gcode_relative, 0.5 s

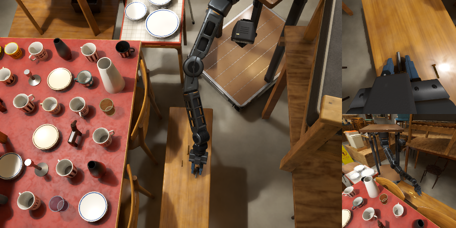R 934 458 443, 49 39 -77, 61 -79 -1, 32. Camera 1200 767 2265, -19 -33 -92, -76 65 -8

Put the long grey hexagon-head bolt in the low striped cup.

G91 G1 X0.6 Y0.8 Z-3.8 A0.4 B-0.1 C-0.4 S32.0
